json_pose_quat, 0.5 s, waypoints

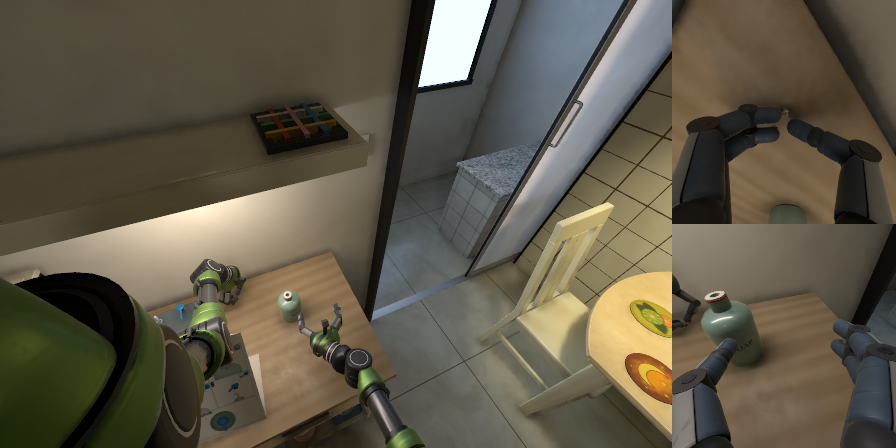R 497 243 107, 79 54 -31, 56 -83 0, 105, tips 0 -62 146, 12 61 147, -12 61 147. L 488 596 12, -7 0 -100, 100 -3 -7, 6, tips 0 12 130, 12 -11 130, -12 -11 130. Base. Camera 109 32 970, 66 25 -71, 36 -93 0
{"right": {"position": [0.497, 0.243, 0.107], "rotation": [0.173, -0.773, -0.238, -0.562], "gripper": 0.105, "thumb": [0.000, -0.062, 0.146], "index": [0.012, 0.061, 0.147], "middle": [-0.012, 0.061, 0.147]}, "left": {"position": [0.488, 0.596, 0.012], "rotation": [0.023, -0.717, -0.697, 0.023], "gripper": 0.006, "thumb": [0.000, 0.012, 0.130], "index": [0.012, -0.011, 0.130], "middle": [-0.012, -0.011, 0.130]}, "base": [0.000, 0.000, 0.000]}

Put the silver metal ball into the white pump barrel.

{"right": {"position": [0.498, 0.243, 0.107], "gripper": 0.106}, "left": {"position": [0.488, 0.597, -0.001]}}
